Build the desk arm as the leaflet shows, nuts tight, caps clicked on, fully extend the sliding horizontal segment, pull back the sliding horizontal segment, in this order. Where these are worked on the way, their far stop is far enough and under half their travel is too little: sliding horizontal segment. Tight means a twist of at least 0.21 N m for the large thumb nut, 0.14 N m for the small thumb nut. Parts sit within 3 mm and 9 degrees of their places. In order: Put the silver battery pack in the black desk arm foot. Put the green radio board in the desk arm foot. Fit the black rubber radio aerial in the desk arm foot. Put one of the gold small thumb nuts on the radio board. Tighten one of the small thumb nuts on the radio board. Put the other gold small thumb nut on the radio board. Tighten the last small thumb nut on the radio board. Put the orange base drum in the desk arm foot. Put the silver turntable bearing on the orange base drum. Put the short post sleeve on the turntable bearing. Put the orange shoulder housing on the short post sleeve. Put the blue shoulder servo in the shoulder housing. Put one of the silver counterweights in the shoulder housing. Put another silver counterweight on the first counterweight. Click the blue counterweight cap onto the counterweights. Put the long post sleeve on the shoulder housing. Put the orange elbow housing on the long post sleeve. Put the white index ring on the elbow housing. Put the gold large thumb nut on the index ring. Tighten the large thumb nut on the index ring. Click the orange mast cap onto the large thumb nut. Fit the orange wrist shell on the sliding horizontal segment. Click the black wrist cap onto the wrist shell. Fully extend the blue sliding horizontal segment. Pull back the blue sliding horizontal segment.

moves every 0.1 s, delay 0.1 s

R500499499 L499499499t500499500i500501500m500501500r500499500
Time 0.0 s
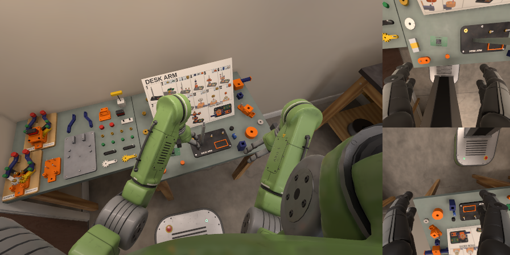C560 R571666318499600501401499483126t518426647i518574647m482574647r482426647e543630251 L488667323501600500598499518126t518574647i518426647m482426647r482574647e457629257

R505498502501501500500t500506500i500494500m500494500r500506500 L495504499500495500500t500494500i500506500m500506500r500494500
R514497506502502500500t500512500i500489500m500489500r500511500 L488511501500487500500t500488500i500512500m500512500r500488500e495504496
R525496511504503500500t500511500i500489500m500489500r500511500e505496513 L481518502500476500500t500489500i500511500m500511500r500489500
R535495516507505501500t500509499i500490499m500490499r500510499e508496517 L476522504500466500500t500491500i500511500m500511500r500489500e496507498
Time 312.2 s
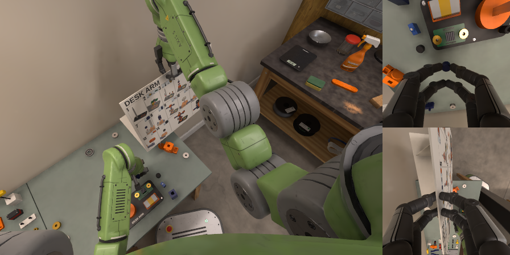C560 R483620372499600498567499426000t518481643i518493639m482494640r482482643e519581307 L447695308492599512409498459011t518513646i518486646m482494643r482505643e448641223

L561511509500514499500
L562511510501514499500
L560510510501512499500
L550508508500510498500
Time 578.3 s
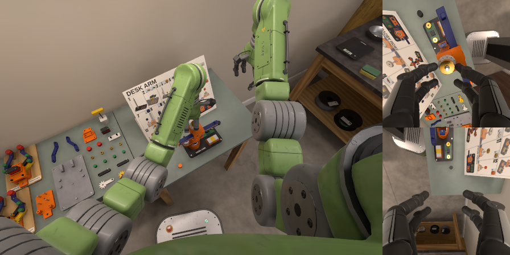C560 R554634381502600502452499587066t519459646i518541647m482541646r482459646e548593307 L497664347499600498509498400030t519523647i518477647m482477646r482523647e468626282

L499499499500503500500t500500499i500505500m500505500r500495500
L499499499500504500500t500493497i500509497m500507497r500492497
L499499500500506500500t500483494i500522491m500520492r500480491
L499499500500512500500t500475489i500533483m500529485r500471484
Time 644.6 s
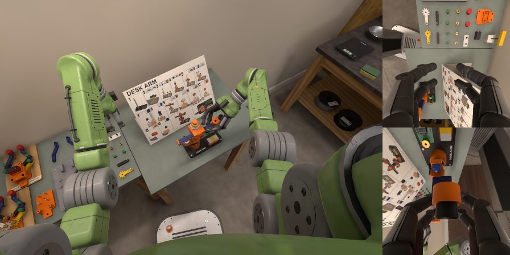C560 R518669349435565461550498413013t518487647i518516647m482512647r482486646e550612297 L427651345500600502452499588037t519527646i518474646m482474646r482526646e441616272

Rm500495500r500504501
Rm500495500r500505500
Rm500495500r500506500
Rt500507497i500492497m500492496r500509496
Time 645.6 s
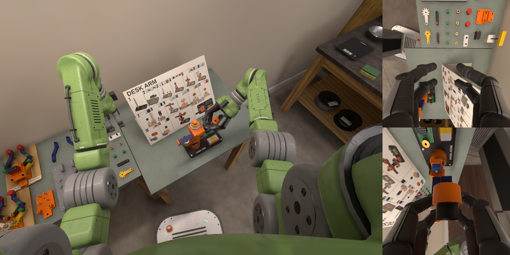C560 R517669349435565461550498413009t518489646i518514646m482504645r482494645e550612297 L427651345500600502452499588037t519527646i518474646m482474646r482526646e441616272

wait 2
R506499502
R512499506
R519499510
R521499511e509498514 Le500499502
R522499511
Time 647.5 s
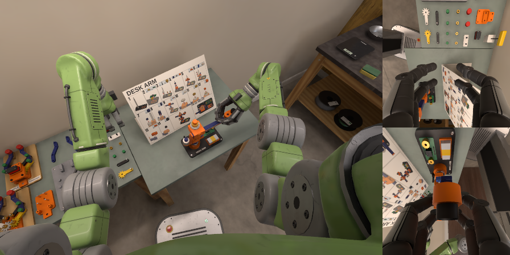C560 R529669355435565461550498413009t519489646i518514646m482504645r482494645e554609304 L427650345500600502452499588037t519527646i518474646m482474646r482526646e441615272

R477498484
R477498484
R480498487500500500500
R485498489
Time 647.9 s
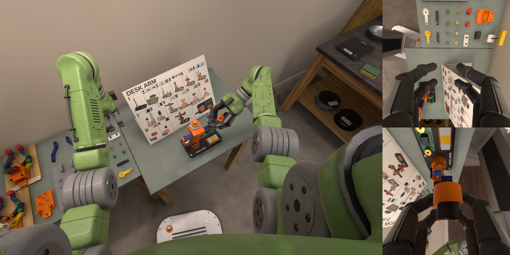C560 R521669350435566461550498413009t519489646i518514646m482504645r482494645e551612297 L427650345500600502452499588037t519527646i518474646m482474646r482526646e441615272

R491497493
hold
hold
hold
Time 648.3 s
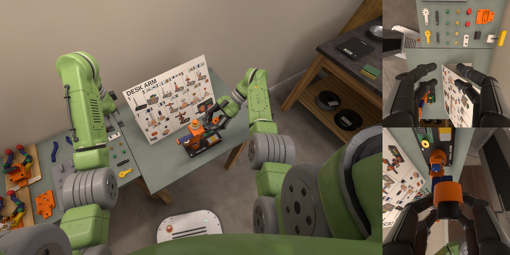C560 R517668348435566461550498413009t519489646i518514646m482504645r482494645e550613295 L427650344500600502452499588037t519527646i518474646m482474646r482526646e441615272

R500498499t500523487i500466480m500468478r500532478
R500499499t500508496i500487495m500488494r500512494
Rt500499500i500500501m500501500r500499500
Rt500499500i500501500
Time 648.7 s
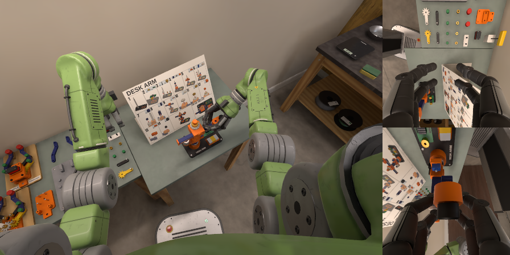C560 R517668349435565461550498413012t519487646i518515646m482505645r482493646e550613296 L427650345500600502452499588037t519527646i518474646m482474646r482526646e441615272

Rt500499500i500501500m500501500r500499500
R499497499t500499499i500502499m500501499r500499499
R500488499t500495500i500505500m500507500r500494500
R501479500t500491500i500510499m500514500r500488500
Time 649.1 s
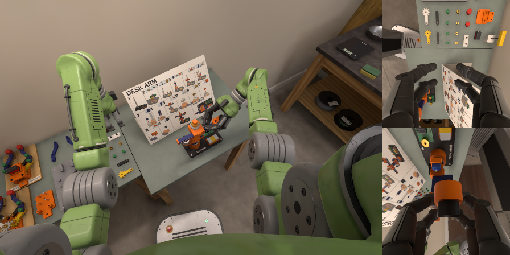C560 R517667349435565461550498413018t519484646i518518646m482508645r482490646e550612296 L427650345500600502452499588037t519527646i518474646m482474646r482526646e441615272

R507469505502500498500t500494501i500507500m500513501r500488501e502489504 Le500499501
R514466511503500496500i500503500m500509501
R525472521505500492500i500498501m500505501
R534484530507500487500
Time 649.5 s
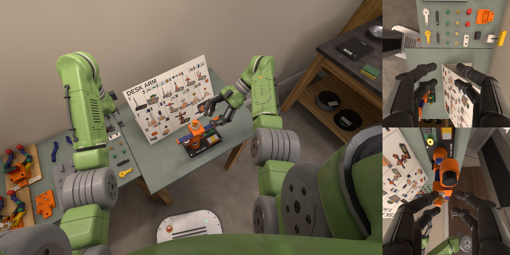C560 R523655354439571465549499413030t519478647i518524646m482521646r482479646e551606299 L427650345500600502452499588037t519527646i518474646m482474646r482526646e441615273

R539497535510499482500
R539507535511499479500
R537515533512500478500
R534519532513500479500
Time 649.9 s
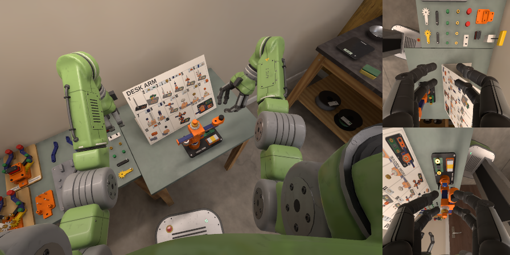C560 R539657368461589475550498413028t519478647i518522647m482522647r482479646e553603306 L427650345500600502452499588037t519527646i518474646m482474646r482526646e441615272

R531521528512500481500
R528521525510500484500
R522519520507501489500
R517515515505501493500
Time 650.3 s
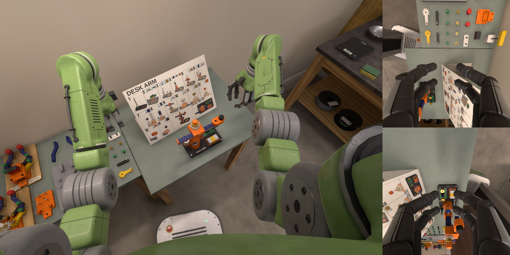C560 R551666380481597487549498413028t519478647i518522647m482522647r482479646e553607310 L427650345500600502452498588037t519527646i518474646m482474646r482526646e441615272

R509508508503500496500
R503503502502500498500
hold
hold
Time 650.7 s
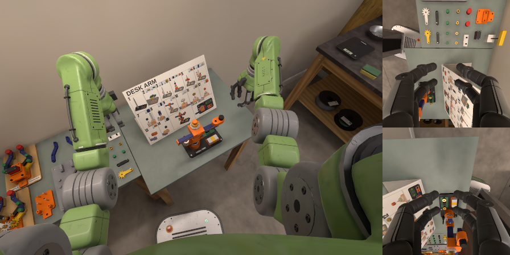C560 R554668382484598489549498413028t519478647i518522647m482522647r482479646e553608311 L427650345500600502452499588037t519527646i518474646m482474646r482526646e441615272

hold
hold
hold
R499499499
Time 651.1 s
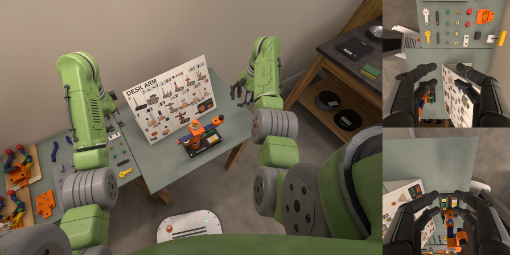C560 R554668382484598490549499413028t519478647i518522647m482522647r482479646e553608311 L427650345500600502452499588037t519527646i518474646m482474646r482526646e441615272

hold
R499499498
hold
hold
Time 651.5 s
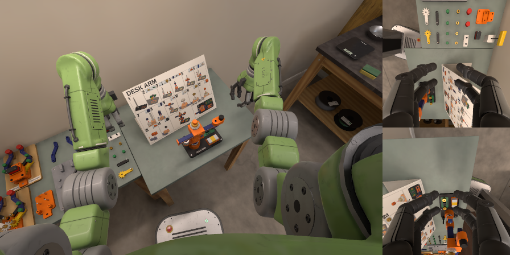C560 R554668382484598490549499413028t519478647i518522647m482522647r482479646e553608310 L427650345500600502452499588037t519527646i518474646m482474646r482526646e441615272

hold
hold
hold
hold
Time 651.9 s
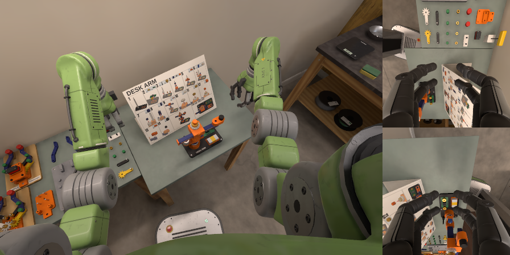C560 R554668382484598490549499413028t519478647i518522647m482522647r482479646e553608310 L427650345500600502452499588037t519527646i518474646m482474646r482526646e441615272

done
